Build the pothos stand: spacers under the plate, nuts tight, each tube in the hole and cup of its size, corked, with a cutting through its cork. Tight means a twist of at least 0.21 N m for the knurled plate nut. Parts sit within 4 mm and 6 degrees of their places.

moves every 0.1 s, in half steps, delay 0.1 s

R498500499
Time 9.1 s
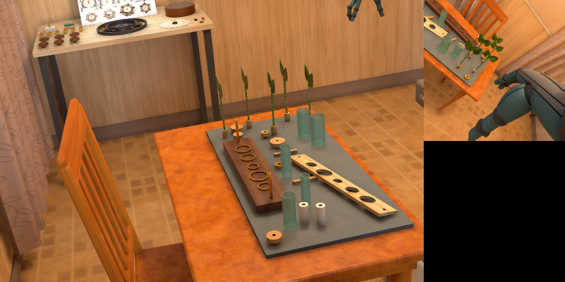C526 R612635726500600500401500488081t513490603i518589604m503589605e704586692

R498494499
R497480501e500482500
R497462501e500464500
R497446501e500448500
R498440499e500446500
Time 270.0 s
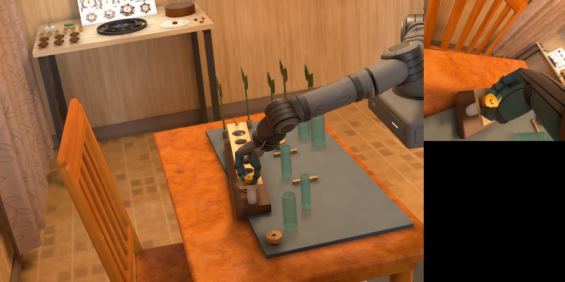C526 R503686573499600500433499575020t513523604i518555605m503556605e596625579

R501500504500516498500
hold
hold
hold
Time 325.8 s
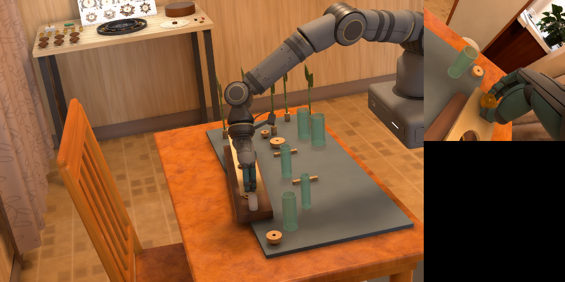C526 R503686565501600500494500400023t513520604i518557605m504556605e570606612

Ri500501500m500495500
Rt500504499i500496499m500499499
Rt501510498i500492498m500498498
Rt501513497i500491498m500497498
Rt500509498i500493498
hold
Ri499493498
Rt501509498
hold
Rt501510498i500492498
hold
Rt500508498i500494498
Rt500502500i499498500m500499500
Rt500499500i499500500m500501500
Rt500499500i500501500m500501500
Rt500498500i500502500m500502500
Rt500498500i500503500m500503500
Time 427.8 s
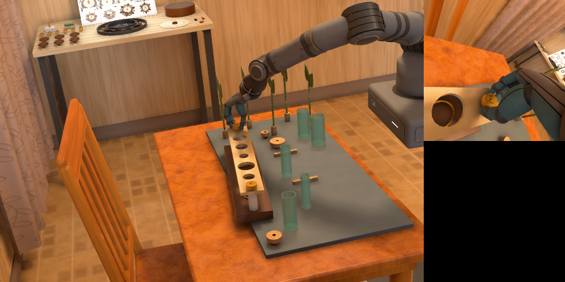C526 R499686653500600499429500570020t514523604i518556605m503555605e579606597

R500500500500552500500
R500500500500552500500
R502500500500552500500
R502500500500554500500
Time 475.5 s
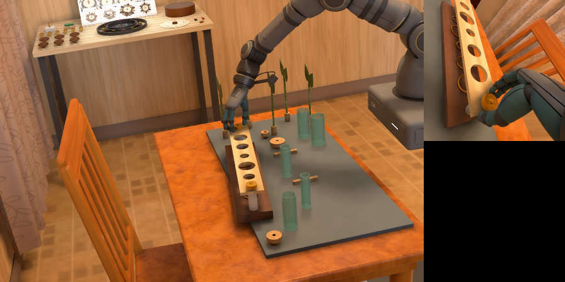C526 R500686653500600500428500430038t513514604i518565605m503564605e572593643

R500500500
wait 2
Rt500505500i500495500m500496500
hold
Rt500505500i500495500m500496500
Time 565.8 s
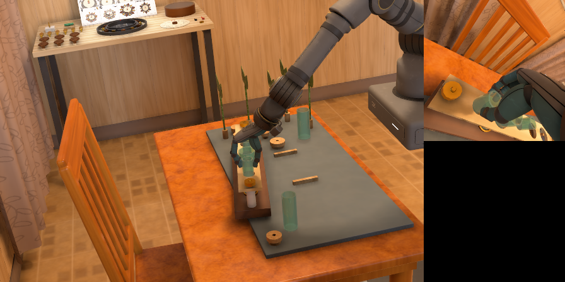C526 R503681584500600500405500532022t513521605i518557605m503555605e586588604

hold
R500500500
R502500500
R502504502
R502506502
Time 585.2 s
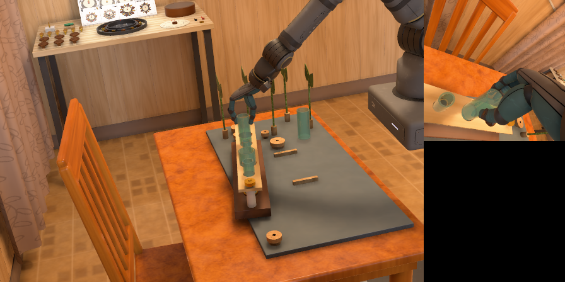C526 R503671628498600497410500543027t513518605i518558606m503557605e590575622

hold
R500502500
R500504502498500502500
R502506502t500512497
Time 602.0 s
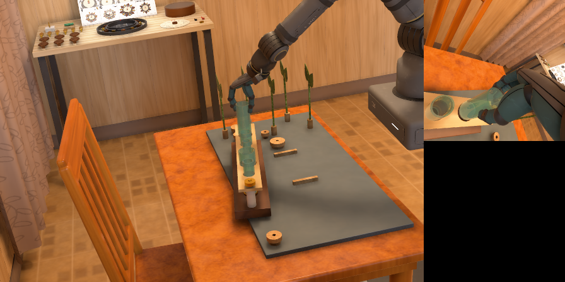C526 R504668642500600502419499558032t513517605i517562605m504561606e590575623

R501500504
R499500504
R499500506
R499500504
R499500504
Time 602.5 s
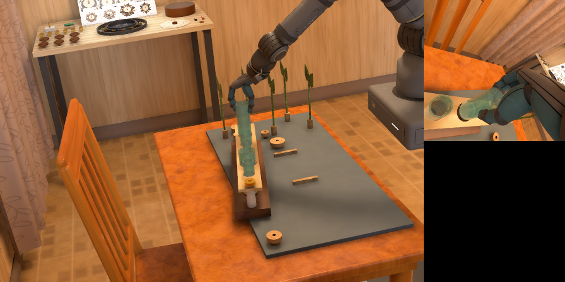C526 R504668642500600502418499558032t513517605i517562605m504561606e590575623

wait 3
R500500500
hold
R500500498
hold
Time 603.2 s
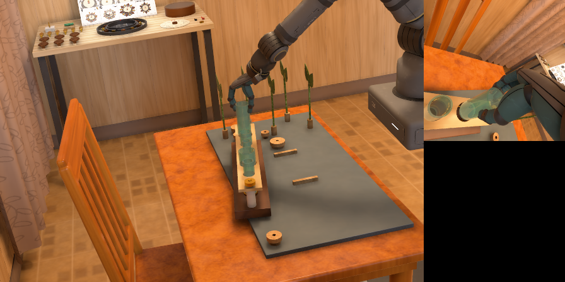C526 R504668642500600502418499558032t513517605i517562605m504561606e590575623

hold
hold
R502500500
hold
R504500499
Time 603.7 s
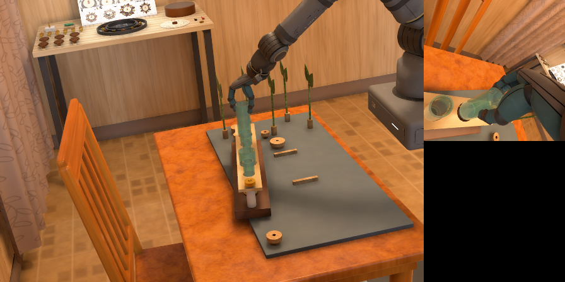C526 R504669642500600502418499558032t513517605i517562605m504561606e590575623

R502502500
R502504500
R502506500
R502508500
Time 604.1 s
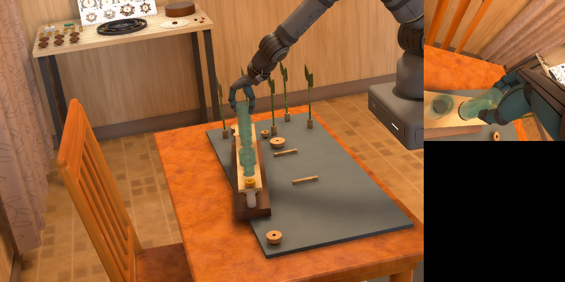C526 R505669642500600502418499558032t513517605i517562605m504561606e590575623

R500508500
R500508500
R498508502
hold
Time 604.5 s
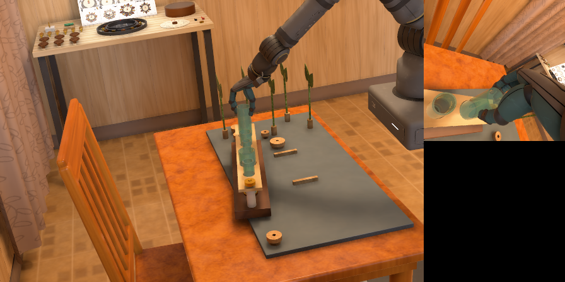C526 R505670642500600502419499558032t513517605i517562605m504561606e589576622

R498506502
R500502500
hold
hold
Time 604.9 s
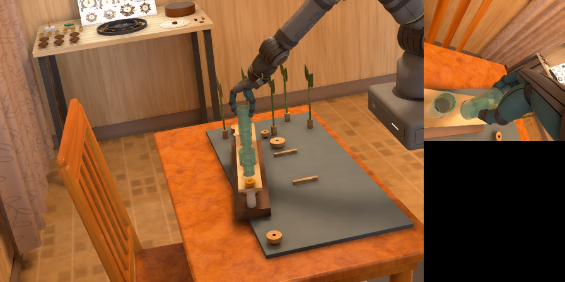C526 R505671642500600502419499558032t513517605i517562605m504561606e589576622

hold
R500500500
R500502500
R500506502
R500508502
R500510502498500500500
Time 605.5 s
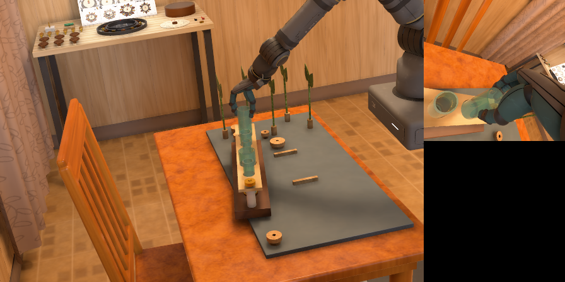C526 R505672642500600502418499558032t513517605i517562605m504561606e589576622

R500512500
R500514500
R500516500
R498518500
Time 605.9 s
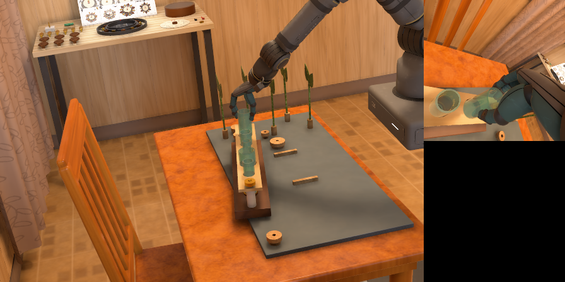C526 R505674641500600501418499558032t513517605i517562605m504561606e588577621

R498518502
R498518502
R498520502
R500520502
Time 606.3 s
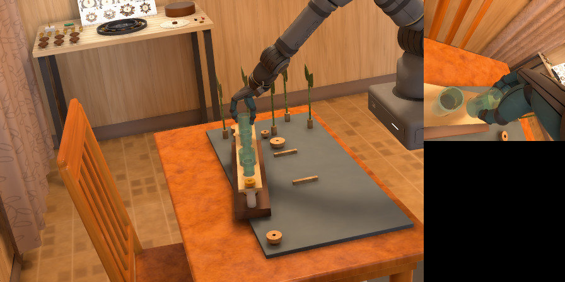C526 R505678642500600501418499558032t513517605i517562605m504561606e586579620

R500518502
R502514502
R500510500
hold
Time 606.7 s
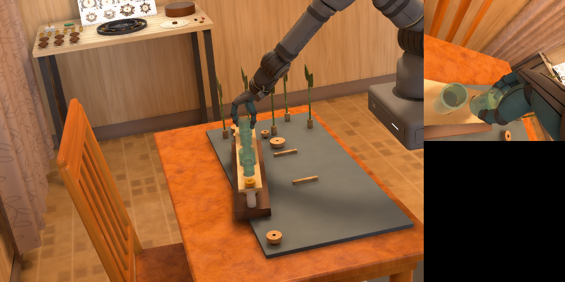C526 R505681642500600501419499558032t513517605i517562605m504561606e584581619

Rt500513497i500493499m500495498
hold
hold
R500500502500500498500
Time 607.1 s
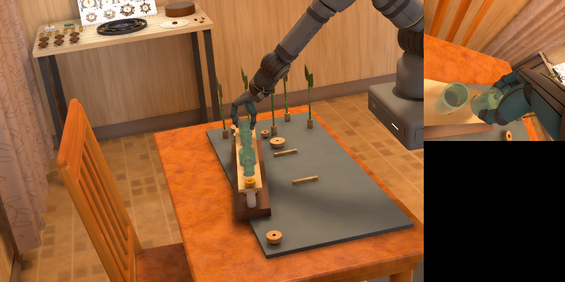C526 R505681642500600501418499558032t513517605i518562605m503561605e584581618

R500502502
R498504502
R498506502
R498506502498500500500
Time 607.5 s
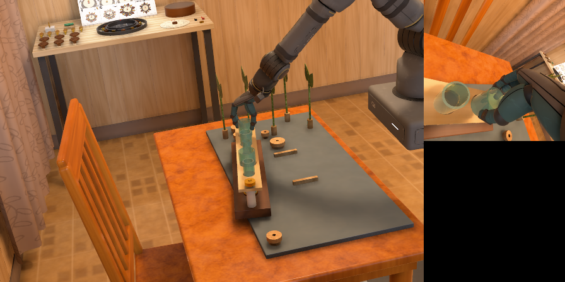C526 R505682642501600501418500558032t513517605i518562605m503561605e584581619

R500506500
R500506500
R500508500
R500508502
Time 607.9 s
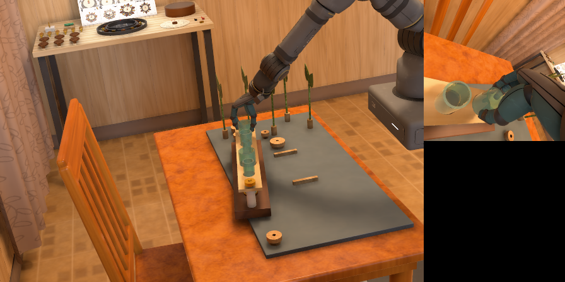C526 R505683642500600500418500558032t513517604i518562605m503561605e583582619

R498506500
R500504500
R500506500
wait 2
Rt500509498i499494499m500496499
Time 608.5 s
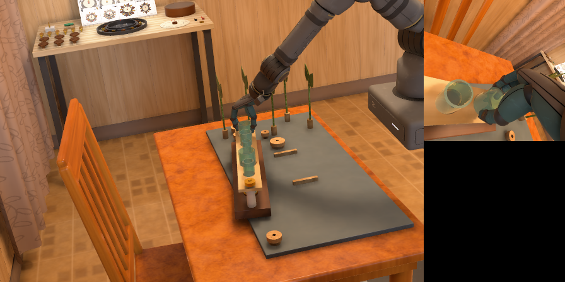C526 R504684642500600500418500558032t513516604i517562605m503561605e583582618

Rt500503500i500498500m500499500
Rt500499500i500501500m500501500
Rt500499500i500502500
Rt500499500i500502500m500502500
Rt500498500i500502500m500503500
Rt500495500i500505500m500507500
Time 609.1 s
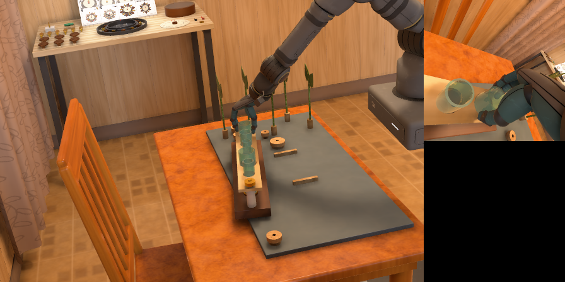C526 R505684642500600500418500558036t513515604i518564605m503563605e583583618

Rt500492500i500507500m500508500
Rt500494500
hold
hold
hold
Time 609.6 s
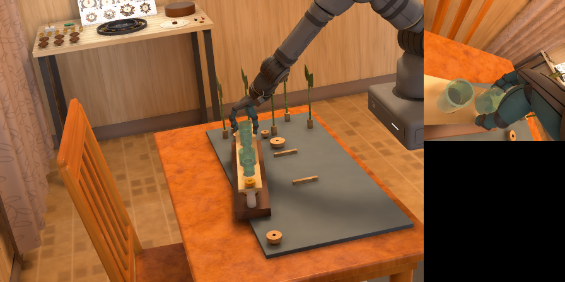C526 R505684642500600500418500558051t513507605i518571605m503571605e583583618

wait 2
R498496502
R499492504
R498484502
R500478500
R500470500
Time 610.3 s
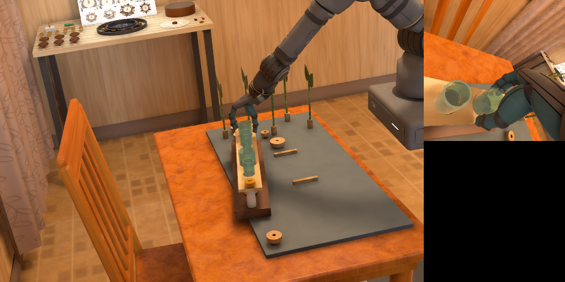C526 R504683642500600500418500558051t513507605i518571605m503571605e583582619

R500464500
R500464502
R500468502
R500478502
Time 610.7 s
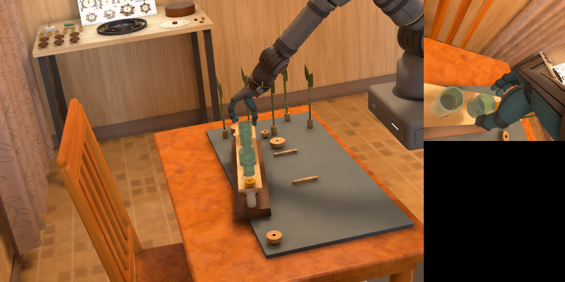C526 R504677642500600500418500558051t513507605i518571605m503571605e585579621

R500486500
R500492500
hold
hold
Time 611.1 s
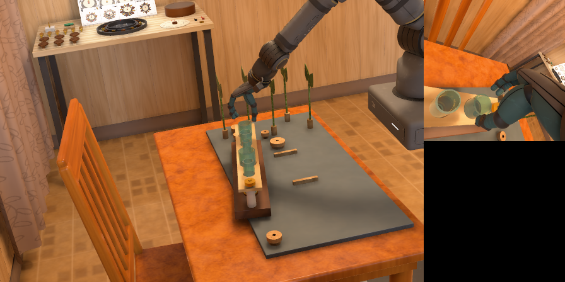C526 R505674642500600500418500558051t513507605i518571605m503571605e587577623

hold
R505500505t500499500m500501500
R512500510500502500500i500501500m500502500
R524502518500506500500t500499500
R533502524498508500500t500498500i500502500m500502500
R546506534498510500500i500502500
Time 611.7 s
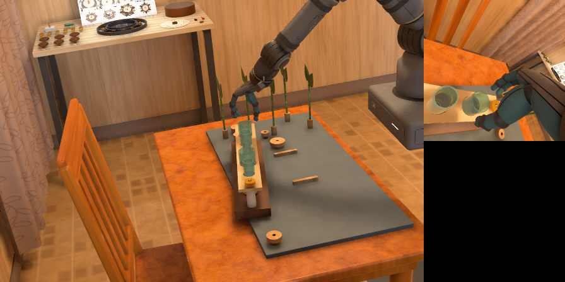C526 R506675643500600500419500559053t513507605i518572605m503572605e588576623

R555512538500512500500t500498500i500502500m500502500e521492481
R557524539500514500500
R554534536502514500500
R546548535500514500500
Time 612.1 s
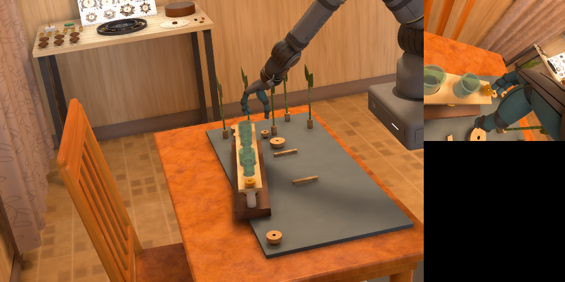C526 R515677649500600500423500564057t513505605i518574605m503574605e591575621

R539558533500514500500
R535566532500514500500
R531566530500512500500
R528562529502510500500
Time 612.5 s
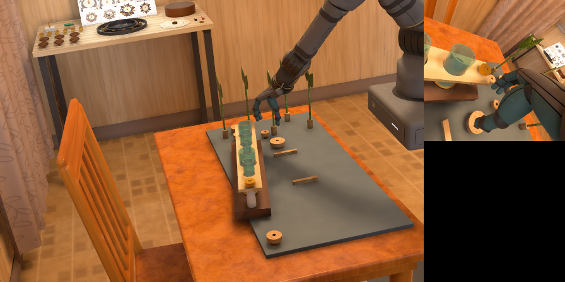C526 R523686654500600499429500570057t513505605i518574605m503575605e588580613

R523558524500508500500
R516550517500506500500
R511546512500504500500
R506542509
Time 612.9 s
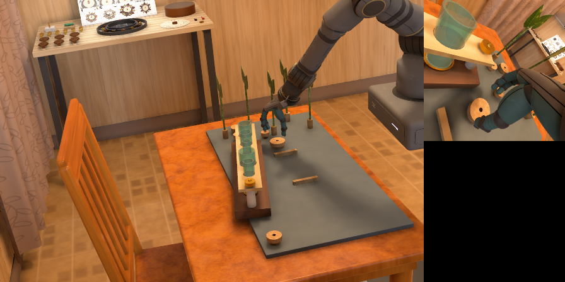C526 R527696659500600500433500574057t513505605i518574605m503575605e583590605

R503540505
R503534504
R503528504
R501520504
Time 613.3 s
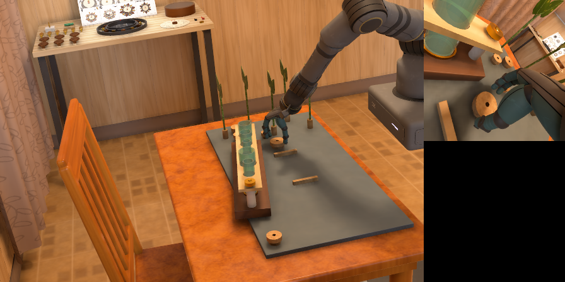C526 R528703660500600500433500575057t513505605i518574605m503575605e580598602

R500514502
hold
hold
hold
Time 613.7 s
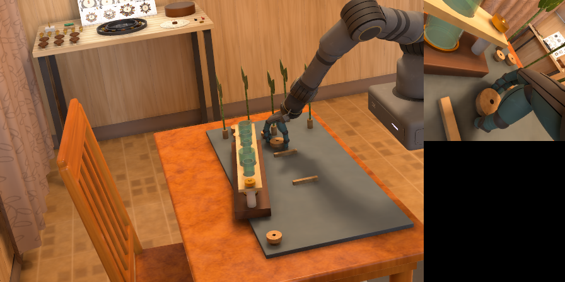C526 R528706660500600500433500575057t513505605i518574605m503575605e579602600

Rt500503500i500497500m501497500
Rt500505500i500495500m501495500
Rm500495500
Rt500504500i500495500m500495500
Rt500504500i500495500m500495500
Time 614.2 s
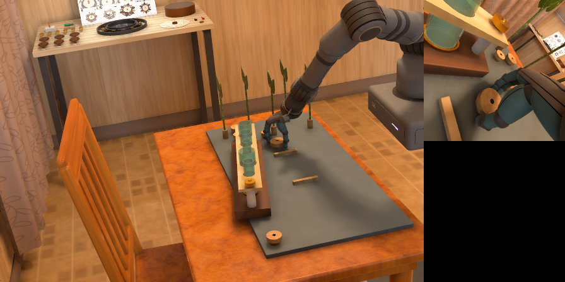C526 R528706660500600500433500575049t513508605i518570605m504571605e579602600

Rt500504500i500495500m500495500
Rt500504500i500495500m500495500
Rt500499500i500500499m500495500
Ri500501500m500498500
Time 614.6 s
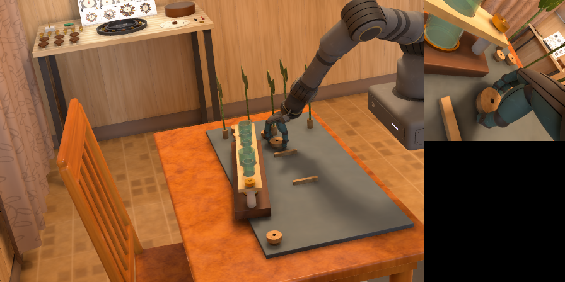C526 R528706660500600500433500575041t513511605i518565605m504564605e579602600

Rt500505500i500497500m500500499
Rt501511499i500493500m500499500
Rt501514498i500491499m500497499
hold
